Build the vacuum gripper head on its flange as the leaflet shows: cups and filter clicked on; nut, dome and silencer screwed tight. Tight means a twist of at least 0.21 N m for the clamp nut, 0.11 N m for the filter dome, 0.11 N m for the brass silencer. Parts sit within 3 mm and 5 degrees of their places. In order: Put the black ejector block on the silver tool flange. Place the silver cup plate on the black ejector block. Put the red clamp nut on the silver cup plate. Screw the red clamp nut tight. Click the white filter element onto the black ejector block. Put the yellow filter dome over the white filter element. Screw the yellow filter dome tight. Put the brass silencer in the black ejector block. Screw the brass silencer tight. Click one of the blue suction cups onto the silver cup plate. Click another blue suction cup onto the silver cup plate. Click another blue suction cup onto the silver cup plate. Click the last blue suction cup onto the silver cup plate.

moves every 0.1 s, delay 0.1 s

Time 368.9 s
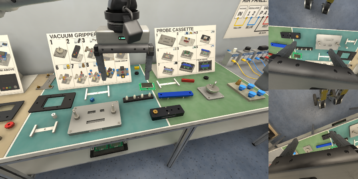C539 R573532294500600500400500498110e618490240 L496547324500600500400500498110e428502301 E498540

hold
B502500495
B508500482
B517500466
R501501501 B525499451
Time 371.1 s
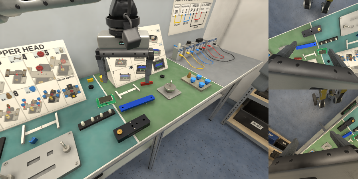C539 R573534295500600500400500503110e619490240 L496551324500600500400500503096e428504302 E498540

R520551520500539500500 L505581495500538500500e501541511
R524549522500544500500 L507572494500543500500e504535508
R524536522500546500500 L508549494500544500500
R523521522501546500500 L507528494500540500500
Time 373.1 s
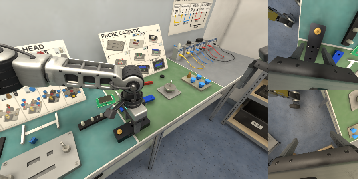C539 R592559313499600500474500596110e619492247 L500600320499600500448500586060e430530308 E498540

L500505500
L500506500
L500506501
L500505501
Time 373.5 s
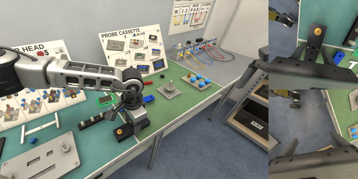C539 R592559313499600500474500596110e619492247 L500602320500600500448500586060e431531308 E498540

L500504500
L500505500
L500505500
L500505501
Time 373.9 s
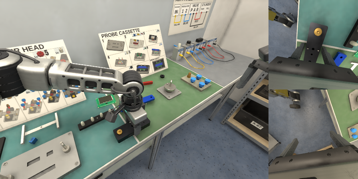C539 R592559313499600500474500596110e619492247 L500604320499600500448500586060e431532308 E498540

L500505500
L500505500
hold
hold
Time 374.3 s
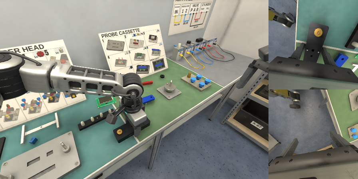C539 R592559313499600500474500596110e619492247 L500606320500600500448500586060e431533308 E498540

hold
L500500500500500499460
L500500500500500499460
L499500500500500500460
L499500500500500500490
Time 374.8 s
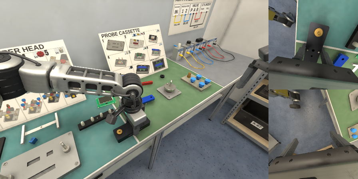C539 R592559313499600500474500596110e619492247 L500606320500600500448500586048e431534308 E498540

L499500500500500500490
L499500500500500500490
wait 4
L500496500
L500491500
L500479500500499500500
L498468500500497500500
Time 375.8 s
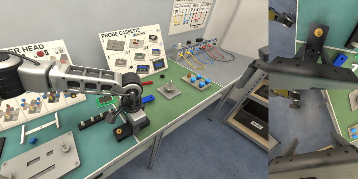C540 R592559313499600500474500596110e619492247 L500605320500600500448500586048e431533308 E498540

L490460500500491500500
L481458500500483500500
L468458501500473500500
L457458501500465500500e461475482
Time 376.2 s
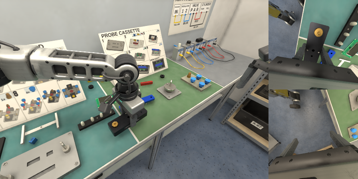C540 R592559313499600500474500596110e619492247 L495590320500600500437500578048e425525306 E498540

L452459501500460500500e458476477
L451461501500458500500e460480474
L452467501500457500500e463486473
L452474501499457500500e466489472
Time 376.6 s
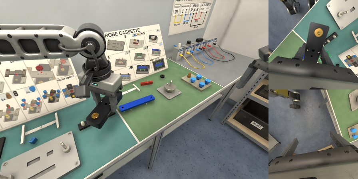C539 R592559313499600500474500596110e619492247 L476573321500600500405500532048e407515297 E498540

L451484501499457500500
R500500500 L450493501500457501500
L450497501500458501500
L452498501500459500500
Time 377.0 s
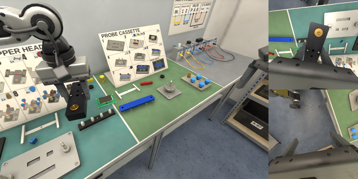C540 R592559313499600500474500596110e619492247 L455566322500600500405500468048e393514285 E498540

L458498501500464500500
L466499501500470500500
L479499501500481501500e492499487
L490499500500490501500
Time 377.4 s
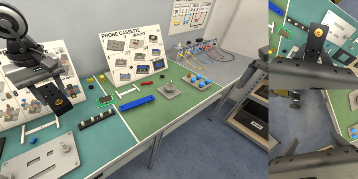C539 R592559313499600500474500596110e619492247 L437565322501600500435501424048e383517274 E498540

L497499500
hold
hold
hold
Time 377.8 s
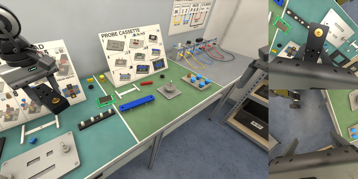C540 R592559313499600500474500596110e619492247 L434565322500600500442500418048e382516272 E498540

B500500498
B500500490
B500500479
R501500500 L501498500 B501500468
B502500458
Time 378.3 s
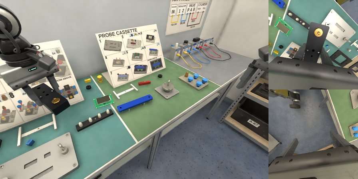C540 R592559313500600500474500596110e619492247 L434565322500600500442500418048e383516272 E498540

R501500499500501500500 B502500448
L501499500 B502500440
R501500499 B502500433
L501499500 B503500427
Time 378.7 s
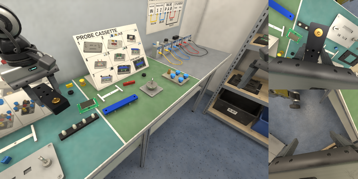C540 R592559313500600500475500597110e619492247 L434565322500600500442500418048e383516272 E498540

B503500423
B503500421
R501500499 B503499421
B503499422
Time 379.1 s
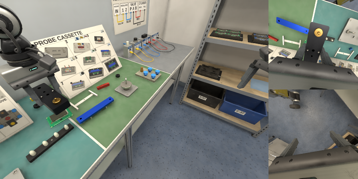C540 R592559313499600500475500597110e619492246 L434565323500600500442500418048e383516273 E498540

B503500424
B503500428
R499500500 B502500434
B502500441
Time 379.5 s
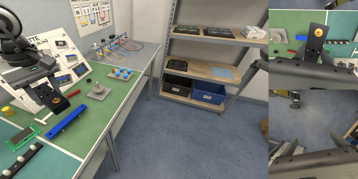C540 R592559312499600500475500597110e619492246 L434565323500600500442500418048e383516273 E498540

B502500449
B502500458
B501500468
R499500500 B501500479
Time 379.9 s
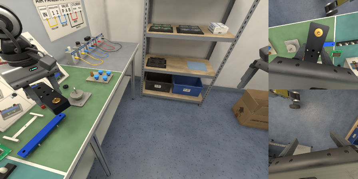C540 R592559313499600500475500597110e619492246 L434565322500600500442500418048e383516273 E498540

L499498499 B500500490
R499500501 L498499499
L499499499
hold
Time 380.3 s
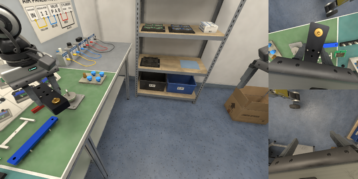C540 R592559313499600500475500597110e619492247 L434565322500600500442500418048e382516272 E498540

hold
hold
hold
L499500502500499500500
L498503507500498500500
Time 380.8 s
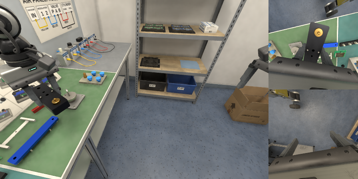C540 R592559313500600500475500597110e619492247 L434565322500600500442500418048e382516272 E498540

L494509517500494500500
L491514528500491500500
L487519539500487500500
L485522545500484500500
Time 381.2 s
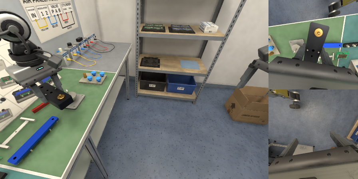C539 R592559313500600500475500597110e619492247 L431570331500600500451500413048e384517275 E498540

L484524549501483500500
L485524548501484500500
L487521542501486500500e521507524
L489517534501489500500e519505519
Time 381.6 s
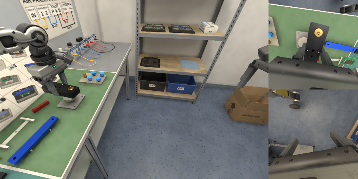C540 R592559313500600500475500597110e619492247 L425581352500600499473499404048e392521286 E498540

L492510522501493500500
L496504511501496500500
hold
hold
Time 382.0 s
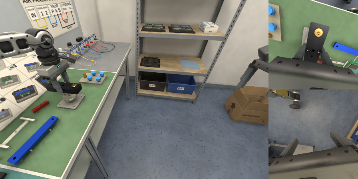C540 R592559313500600500475500597110e619492247 L422585360500600500483500402048e398523292 E498540

L500498500
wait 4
L501500501
L501501502
L501503502
L500504501
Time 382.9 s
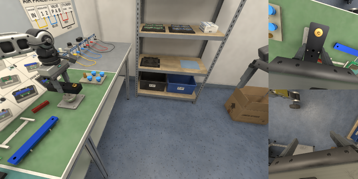C540 R592559313500600500475500597110e619492247 L422586360500600500483500402048e398523292 E498540

L500504500
L500502499
L500501499
L499501499
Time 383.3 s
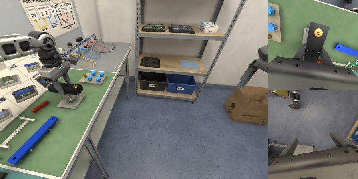C540 R592559313500600500475500597110e619492247 L422588361500600500483501402048e398524293 E498540

L498501500
L498502501
L499502501
L500500500
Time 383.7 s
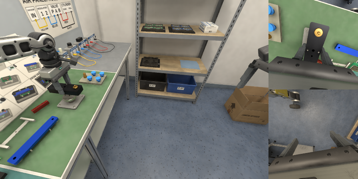C539 R592559313499600500475500597110e619492247 L422588361501600500482500402048e398525293 E498540

L501499499
L501500498
L502501498
L502502499499500500500
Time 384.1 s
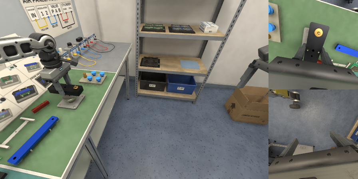C540 R592559313500600500475500597110e619492247 L422589361500600501483501402048e398525293 E498540

L501502500
L500500500
L499499500
hold
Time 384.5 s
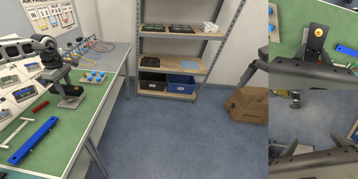C540 R592559313500600500475500597110e619492247 L423590361500600500483500402048e399525293 E498540

L500500499
hold
hold
hold
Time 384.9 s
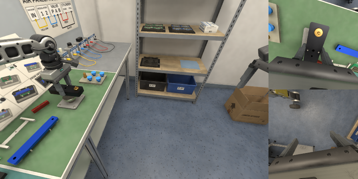C540 R592559313500600500475500597110e619492247 L422590361500600500483500402048e399525293 E498540

L500500500
L500502500
L500504500
L500504500
L500504500
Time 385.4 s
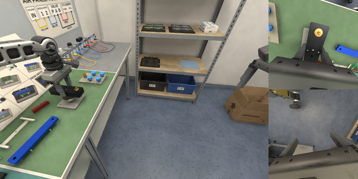C540 R592559313500600500475500597110e619492247 L422592361500600500483500402048e399526293 E498540

L500504500
L500504500
L500503500
L500503500
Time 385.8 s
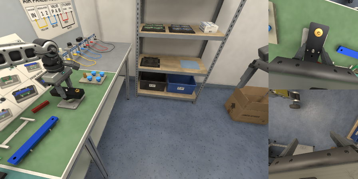C540 R592559313500600500475500597110e619492247 L422594361500600500483500402048e399527293 E498540

L500503500
L500503500
L500504500
L500503500
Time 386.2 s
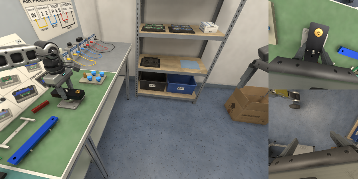C540 R592559313500600500475500597110e619492247 L422596361500600500483500402048e399528293 E498540

hold
hold
hold
hold
L500501500
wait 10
L500500499
hold
hold
L500501500
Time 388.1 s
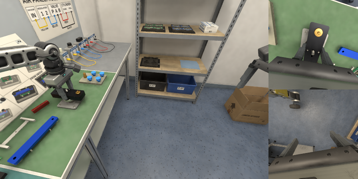C539 R592559313499600500475500597110e619492247 L422596361500600500483500402048e399528294 E498540

hold
hold
L500499500
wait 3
L500500500500500500522
hold
hold
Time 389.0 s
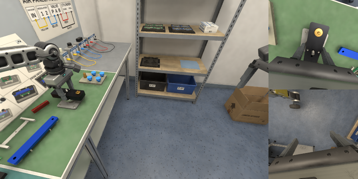C539 R592559313500600500475500597110e619492247 L422596361500600500483500402069e399528294 E498540

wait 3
L500497500
L500491500
L502477496
L503465490
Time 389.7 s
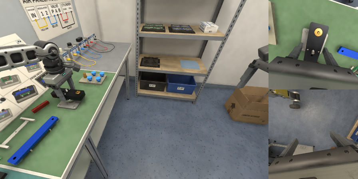C540 R592559313500600500475500597110e619492247 L422595361500600500483500402070e399528293 E498540

L507458476
L511457462
L516458448
L519462440
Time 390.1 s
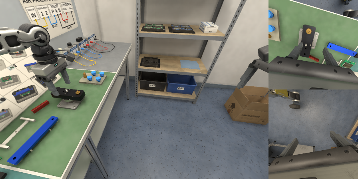C540 R592559313499600500475500597110e619492247 L425578351500600501483501402070e392520286 E498540

L518474441e480490470
L516487448e485493475
L511496464e491499485
L506500481
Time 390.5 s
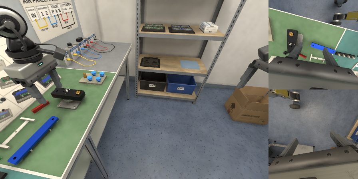C539 R592559313499600500475500597110e619492247 L432566327500600501483501402070e383516274 E498540

L503501493
hold
hold
hold
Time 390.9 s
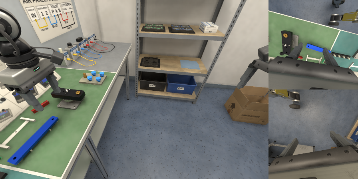C539 R592559313500600500475500597110e619492247 L434566322500600500483500402070e382516272 E498540

B497500500
B488500500
L500500499 B475500500
B462500500
B452500500
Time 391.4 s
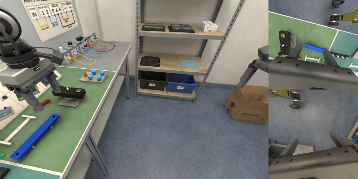C540 R592560313499600500475500597110e619492246 L434567322500600500483500402070e382516271 E498540

B444500500
B438500500
B436500500
B437500500
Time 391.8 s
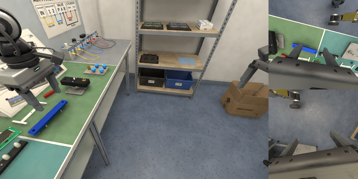C540 R592559313500600500475500597110e619492247 L434567322500600500483500402070e382516272 E498540

B440500500
B446500499
B456500499
B467500500
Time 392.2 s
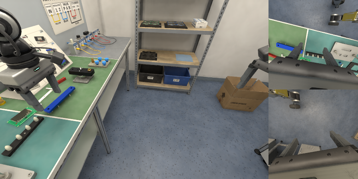C539 R592559313500600500475500597110e619492247 L434566322500600500483500402070e382516272 E498540

B479500501
B491500500
hold
hold
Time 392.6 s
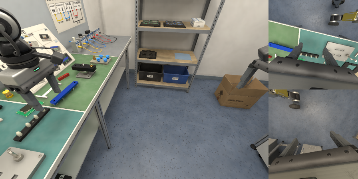C539 R592559313500600500475499597110e619492248 L434566322500600500483500402070e382516272 E498540

hold
hold
hold
hold
